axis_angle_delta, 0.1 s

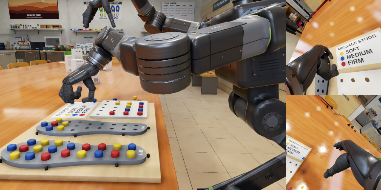R 582 -118 323, 0 0 -100, 100 0 0, 96, tips 15 -12 123, 21 106 124, 4 106 125, -13 107 122, -28 104 102. L 588 154 52, 0 1 -100, -95 -33 0, 11, tips 18 -29 106, 18 -65 108, 7 -43 74, -10 -40 65, -21 -39 59. Camera 346 770 230, 6 -97 -22, -100 -6 1

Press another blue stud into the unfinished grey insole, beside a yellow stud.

right position: 0.0 0.0 0.0; rotation: 0.39 -0.90 0.19 0.1
left position: 0.1 -4.9 0.0; rotation: 0.00 0.01 -1.00 8.5; gripper: 1.0; thumb: 0.0 -0.1 0.0; index: 0.0 0.0 0.0; middle: 0.0 0.0 0.0; ring: 0.0 0.0 0.1; little: 0.0 0.1 0.1
